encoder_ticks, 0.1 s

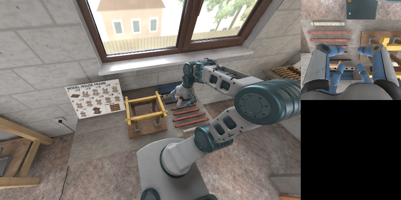R joints 79 -81 -9 125 0 65 -42, 359 -153 286, 0 0 -100, 71 70 0, 61, tips 0 -40 157, 40 0 157, 0 40 157, -40 0 157. Torso joints 582. Base. Head -14 52. Camera 13 144 828, 60 -15 -78, -25 -97 0
2950,1121,1944,3466,2049,2782,1567,61,0,-40,157,40,0,157,0,40,157,-40,0,157,582,0,0,2048,1884,2636

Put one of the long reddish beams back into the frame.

2996,1161,1961,3494,2053,2737,1479,61,0,-40,157,40,0,157,0,40,157,-40,0,158,582,0,0,2048,1883,2636
